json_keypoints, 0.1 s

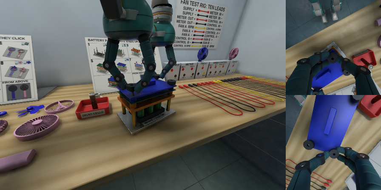R 526 -96 128, 0 0 -100, 64 77 0, 17, tips 0 -18 145, 12 16 146, -12 16 146. L 404 -4 134, 0 0 -100, 27 96 0, 17, tips 0 17 145, 12 -18 146, -12 -16 146. Head -6 25. Camera 195 -10 202, 90 -9 -42, -10 -99 0
{"right": {"points": [525.9, -96.8, 248.0, 514.2, -110.5, 127.9, 537.6, -82.1, 128.1], "thumb": [0.0, -17.6, 144.6], "index": [11.5, 16.1, 146.2], "middle": [-11.5, 16.5, 145.8]}, "left": {"points": [403.5, -4.6, 254.2, 408.6, 13.3, 134.3, 398.9, -22.0, 134.2], "thumb": [0.0, 16.9, 145.1], "index": [11.5, -17.8, 146.5], "middle": [-11.5, -15.8, 146.1]}, "head": [-0.104, 0.436]}

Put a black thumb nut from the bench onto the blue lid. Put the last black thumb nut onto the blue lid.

{"right": {"points": [526.0, -97.7, 246.7, 518.8, -105.9, 126.7, 533.1, -88.7, 126.8], "thumb": [0.0, -7.5, 141.0], "index": [11.5, 7.8, 143.3], "middle": [-11.5, 8.8, 143.1]}, "left": {"points": [404.5, -4.7, 249.2, 407.6, 5.9, 129.3, 402.0, -14.7, 129.2], "thumb": [0.0, 9.3, 143.0], "index": [11.5, -9.9, 144.5], "middle": [-11.5, -12.5, 145.0]}}
